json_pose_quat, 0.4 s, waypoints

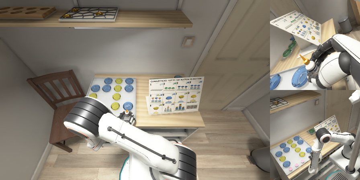R 412 218 54, 92 -16 -36, -18 -98 0, 28, tips 21 40 176, 34 89 178, 9 90 178, -14 59 85, -31 58 76. Base. Head 0 50. Camera 17 159 828, 64 0 -77, 0 -100 0
{"arm": {"position": [0.412, 0.218, 0.054], "rotation": [0.051, 0.822, -0.072, 0.562], "gripper": 0.028, "thumb": [0.021, 0.040, 0.176], "index": [0.034, 0.089, 0.178], "middle": [0.009, 0.090, 0.178], "ring": [-0.014, 0.059, 0.085], "little": [-0.031, 0.058, 0.076]}, "base": [0.000, 0.000, 0.000], "head": [-0.001, 0.881]}

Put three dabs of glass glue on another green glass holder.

{"arm": {"position": [0.412, 0.212, 0.103], "rotation": [0.032, 0.818, -0.089, 0.568], "gripper": 0.013, "thumb": [0.021, 0.045, 0.175], "index": [0.034, 0.087, 0.178], "middle": [0.009, 0.087, 0.177], "ring": [-0.014, 0.059, 0.084], "little": [-0.030, 0.058, 0.076]}}
